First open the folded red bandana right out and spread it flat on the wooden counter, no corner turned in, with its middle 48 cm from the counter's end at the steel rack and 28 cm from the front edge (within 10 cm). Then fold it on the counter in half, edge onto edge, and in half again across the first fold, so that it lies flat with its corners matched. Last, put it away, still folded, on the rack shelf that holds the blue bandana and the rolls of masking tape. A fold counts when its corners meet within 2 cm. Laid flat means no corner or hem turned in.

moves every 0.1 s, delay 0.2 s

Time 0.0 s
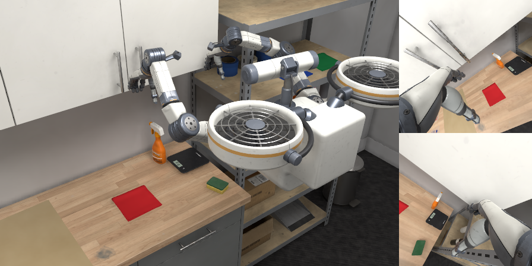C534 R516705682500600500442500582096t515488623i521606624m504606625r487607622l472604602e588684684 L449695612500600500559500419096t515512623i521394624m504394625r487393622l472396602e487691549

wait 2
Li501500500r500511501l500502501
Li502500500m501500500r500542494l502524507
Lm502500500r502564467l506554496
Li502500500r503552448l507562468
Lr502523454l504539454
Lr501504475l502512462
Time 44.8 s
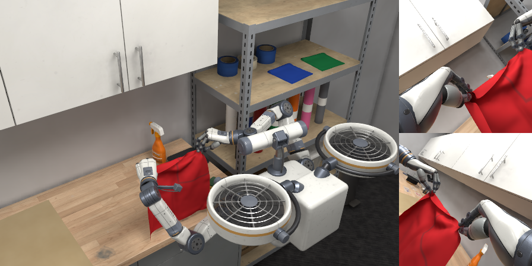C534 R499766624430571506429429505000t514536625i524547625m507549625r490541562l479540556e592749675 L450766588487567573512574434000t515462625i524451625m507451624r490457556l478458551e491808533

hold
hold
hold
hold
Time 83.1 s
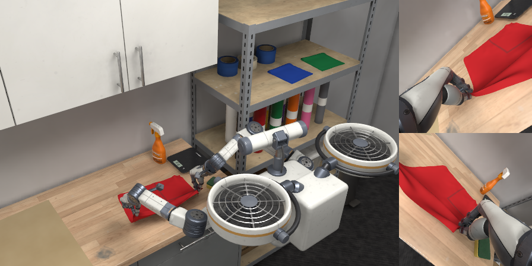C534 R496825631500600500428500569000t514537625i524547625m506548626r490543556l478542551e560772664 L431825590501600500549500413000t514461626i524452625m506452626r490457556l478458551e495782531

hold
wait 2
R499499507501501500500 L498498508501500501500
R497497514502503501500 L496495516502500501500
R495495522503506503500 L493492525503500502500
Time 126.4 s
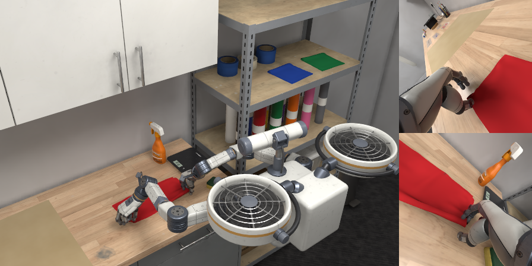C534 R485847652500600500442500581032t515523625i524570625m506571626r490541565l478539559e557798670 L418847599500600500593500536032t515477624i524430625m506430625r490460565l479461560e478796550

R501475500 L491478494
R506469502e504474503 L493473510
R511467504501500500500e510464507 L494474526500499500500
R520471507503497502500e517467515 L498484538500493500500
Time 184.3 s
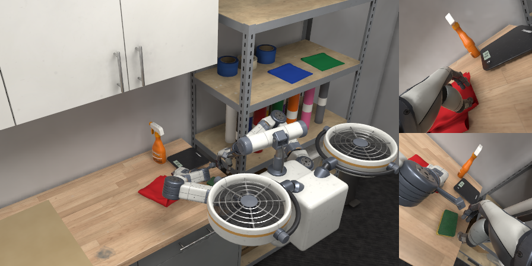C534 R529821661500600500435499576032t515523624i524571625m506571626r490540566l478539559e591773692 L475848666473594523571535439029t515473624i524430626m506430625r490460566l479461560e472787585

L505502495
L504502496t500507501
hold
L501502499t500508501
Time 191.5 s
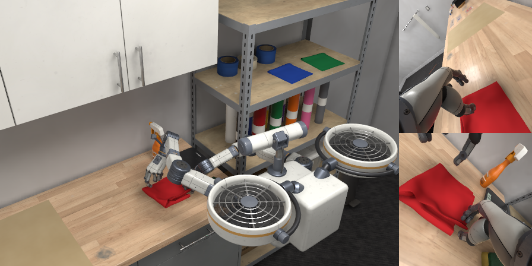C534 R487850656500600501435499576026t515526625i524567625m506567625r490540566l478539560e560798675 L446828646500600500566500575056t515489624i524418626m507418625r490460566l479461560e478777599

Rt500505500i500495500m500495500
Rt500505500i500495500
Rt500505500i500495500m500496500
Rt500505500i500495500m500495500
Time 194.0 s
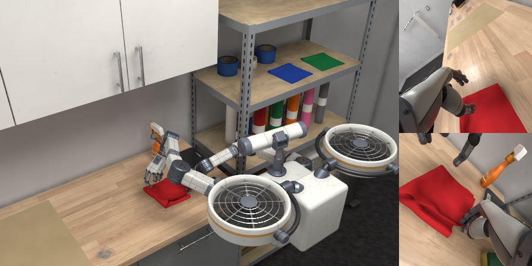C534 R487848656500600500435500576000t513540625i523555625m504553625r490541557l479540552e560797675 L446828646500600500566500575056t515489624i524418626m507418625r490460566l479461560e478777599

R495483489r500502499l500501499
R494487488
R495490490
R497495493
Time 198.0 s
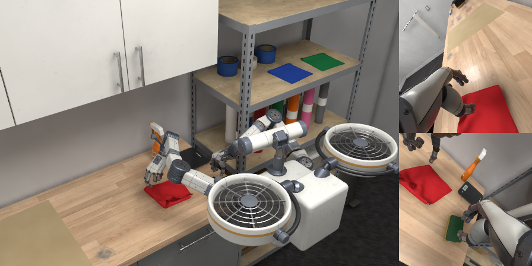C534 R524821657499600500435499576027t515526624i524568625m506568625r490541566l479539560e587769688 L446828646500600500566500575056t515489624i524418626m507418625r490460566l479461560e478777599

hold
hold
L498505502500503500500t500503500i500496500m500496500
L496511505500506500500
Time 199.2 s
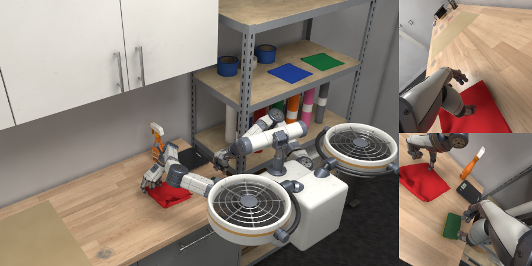C534 R525821658500600500435500576027t515526624i524568625m506568625r490541566l479539560e587769689 L441846652500600500582500558062t515492624i524415626m507414625r490460566l479461560e476784600

L500506500
hold
hold
L500500500t500502500i500498500m500498500
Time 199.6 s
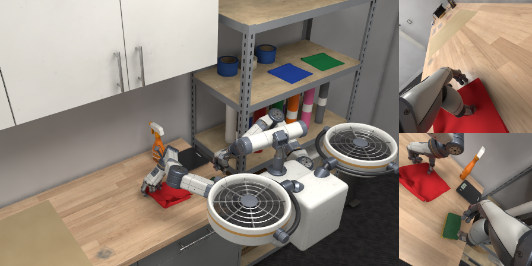C534 R525821658500600500435500576027t515526624i524568625m506568625r490541566l479539560e587769689 L442849652500600501582500558063t515492624i524414626m507414625r490460566l479461560e476785601

L500501500
L500502500
L500503500
L500503500
L500503500
L500503500
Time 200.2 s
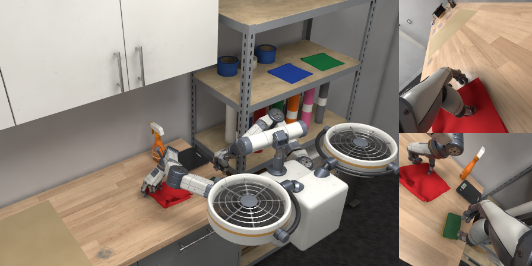C534 R525821658500600500435500576027t515526624i524568625m506568625r490541566l479539560e587769689 L441850652500600501582500558066t515493624i524413626m507413625r490460566l479461560e476786601

L500504500
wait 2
Lt500494500i500504500m500505500
L500503500
Li500504500
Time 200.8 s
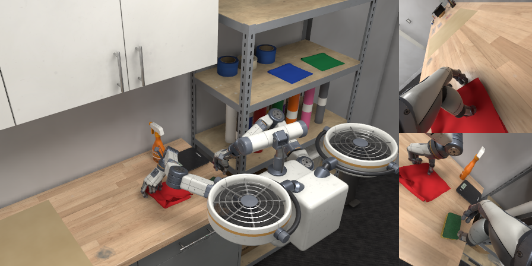C534 R525821658500600500435500576027t515526624i524568625m506568625r490541566l479539560e587769689 L441850652500600501582499558065t515493624i524413626m507413625r490460566l479461560e476786601

Lt500494500i500504500m500505500
L500502499i500505500m500505500
Lt501500500i500505500m500505500
Li500505500m500505500
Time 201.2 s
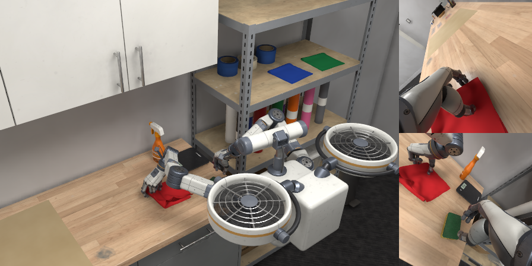C534 R525821658500600500435500576027t515526624i524568625m506568625r490541566l479539560e587769689 L442850652500600501582499558056t515490624i524419626m506420625r490460566l479461560e476786601

Li500505500m500505500
Li500506500m500505500
L500503500i500506500m500505500
Li500506500m500505500
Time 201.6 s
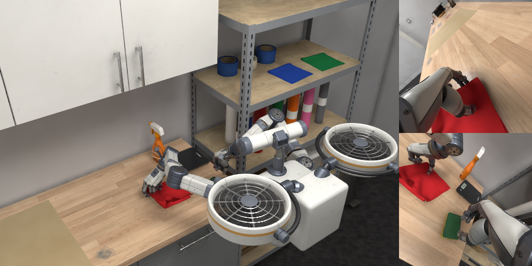C534 R525821658500600500435500576027t515526624i524568625m506568625r490541566l479539560e587769689 L441850652500600501582499558050t515491624i524425626m506426625r490460566l479461560e476786601

Li500506499m500505500
Li500506499m500505500
L500502500i500506500m500505500
Lm500505500
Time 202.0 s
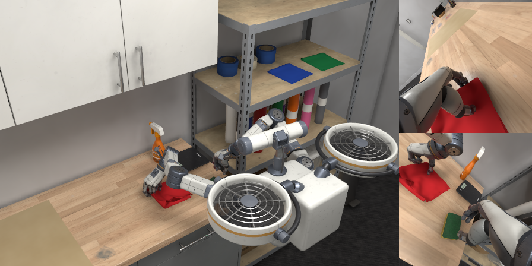C534 R525821658500600500435500576027t515526624i524568625m506568625r490541566l479539560e587769689 L441850652500600501582499558044t515491624i524433625m506432625r490460566l479461560e476786601

Li500504500m500505500
L500503500i500505500m500505500
Li500505500m500505500
Li500505500m500505500
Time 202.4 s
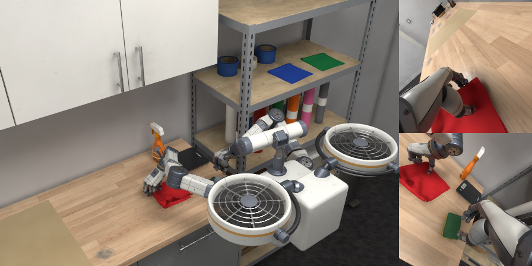C534 R525821658500600500435500576027t515526624i524568625m506568625r490541566l479539560e587769689 L441850652500600501582499558038t515491624i524438625m506438625r490460566l479461560e476786601

L500502500i500506500m500505500
Li500506500m500505500
Li500506500m500505500
L501503500i500506500m500505500
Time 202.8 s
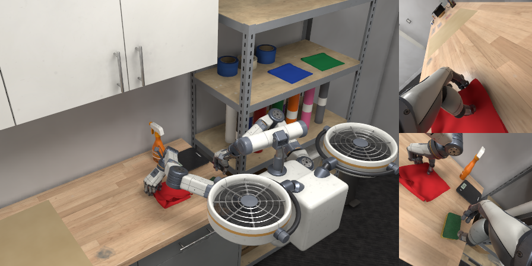C534 R525821658500600500435500576027t515526624i524568625m506568625r490541566l479539560e587769689 L441850652500600501582499558032t515491624i524444626m506444625r490460566l479461560e476786601

Li499507499m500505500
Lt500499500i499506498m500506499
L500502500t500493500i499503499m500501499
Lt501484499i499504498m499504497r500500499l500500499
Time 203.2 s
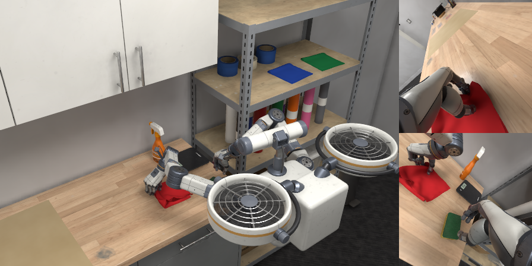C534 R525821658500600500435500576027t515526624i524568625m506568625r490541566l479539560e587769689 L441850652500600501582500558026t515491624i524451625m507450625r490460566l479461560e476786601

L500503500t501475497i498507497m499507496r500500497l500500497
Lt502471495i497511496m499511495l501500497
Lt502477495m499510496r500500497
L500502499t502479495m498511496r500500497l501499497
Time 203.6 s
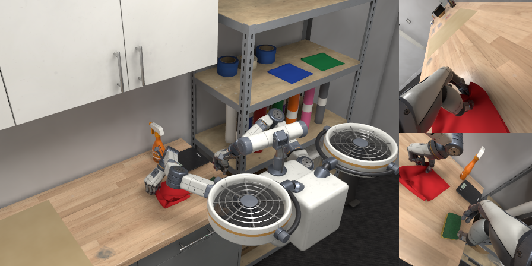C534 R525821658500600500435500576027t515526624i524568625m506568625r490541566l479539560e587769689 L442850652500600501582499558007t515476623i523457623m507453624r490460563l479461557e476786601

Lt502478494
Lt502477494r500500497
L500503500t502476494m498510494r500500497l500500498
Ll500500498
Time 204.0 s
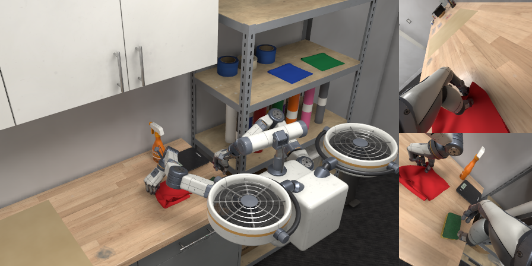C534 R525821658500600500435500576027t515526624i524568625m506568625r490541566l479539560e587769689 L441850652500600501582499558005t515476624i523458623m507454625r490460560l479460555e476786601

Lr500499497l500500498
Ll500499498
hold
Lr499499499
L500502499l500499499
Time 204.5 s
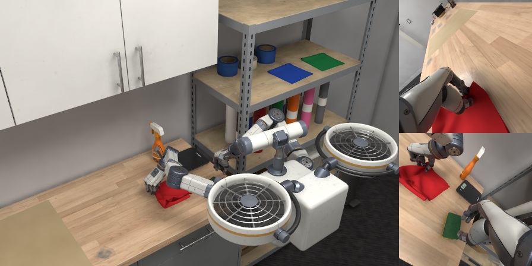C534 R525821658500600500435500576027t515526624i524568625m506568625r490541566l479539560e587769689 L441850652500600501582500558005t515475624i523458623m506454625r490459557l479459551e476786601

L500498499r499498499
L499493498
L498488498t502476493
L496486497
L494485497
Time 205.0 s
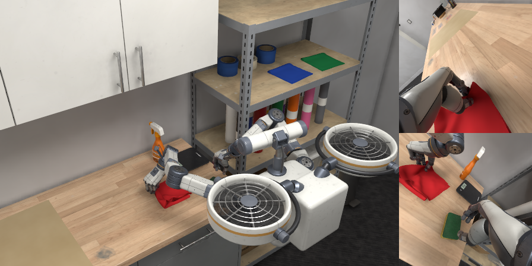C534 R525821658500600500435500576027t515526624i524568625m506568625r490541566l479539560e587769689 L441847651500600501582500558002t515474624i523458623m506455625r490457556l478459551e476785600

L494486496
L496490497
L498494498
hold
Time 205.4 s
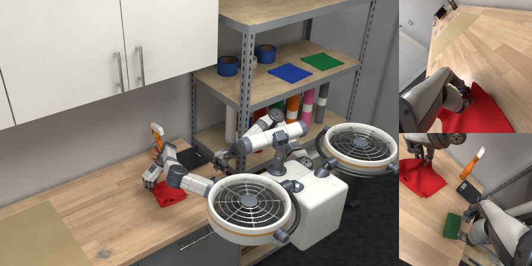C534 R525821658500600500435500576027t515526624i524568625m506568625r490541566l479539560e587769689 L439841650500600501582500558002t516473624i524458623m506456624r490457556l478459551e476783598

L500499500
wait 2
L490499494
L482499488
L487500490
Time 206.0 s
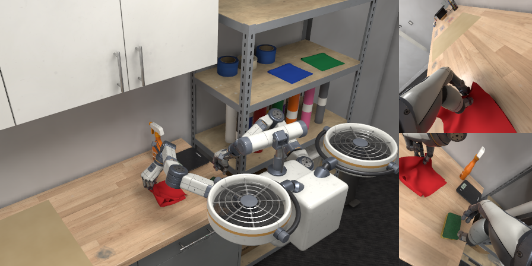C534 R525821658500600500435500576027t515526624i524568625m506568625r490541566l479539560e587769689 L438840649500600501582500558002t516473624i524458623m506456624r490457556l478459551e475783597

L495500496
hold
hold
L499503499
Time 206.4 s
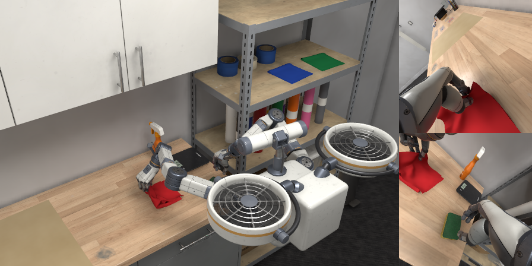C534 R525821658500600500435500576027t515526624i524568625m506568625r490541566l479539560e587769689 L434840646500600501582500558001t516473624i524458623m506456624r490457556l478459551e475783595

L498506498
L496511497
L495513497
L496511497
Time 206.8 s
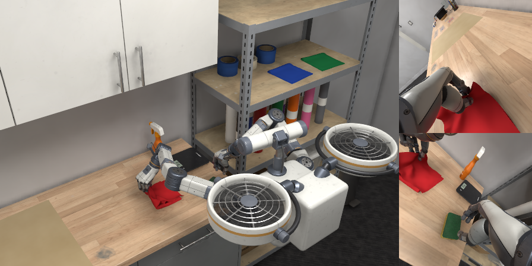C534 R525821658500600500435500576027t515526624i524568625m506568625r490541566l479539560e587769689 L433842646500600500582500558001t516473624i524458623m506457624r490457556l478459551e474784595

L497508497
hold
L499501500
hold
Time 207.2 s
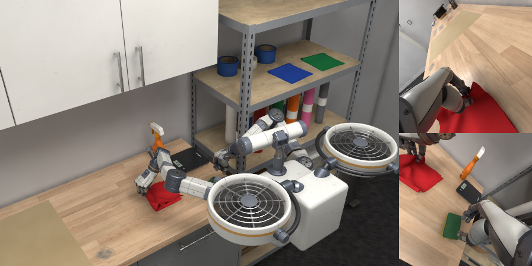C534 R525821658500600500435500576027t515526624i524568625m506568625r490541566l479539560e587769689 L431846644500600500582500558001t516473624i524457623m506457624r490457556l478459551e474786595

hold
L500501499t501479494m499507495
L499501499t501485496i499498500m500499498r500501502l500501501
L498500498t500496499i501484503m501483501r500501503l501501503
L497500498t500504501i501474503m501471504r500502508l501502507
L495500497t499509501i500474500m500476501r500501505l501501505
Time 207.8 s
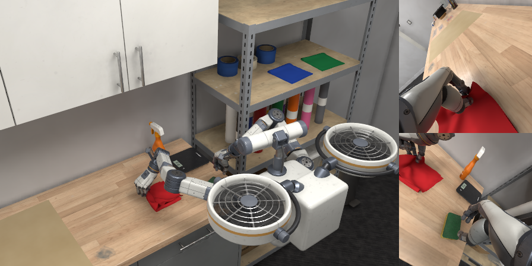C534 R525821658500600500435500576027t515526624i524568625m506568625r490541566l479539560e587769689 L431846644500600501582500558002t516472624i523456623m506454624r490458557l478459551e474786594

L493500495i500485500m499485500e500497499
L491500493t500504500i499493500m500496499r500500502l500500502
L489499491t500501500m500499500
L486499489r500500502l500500502
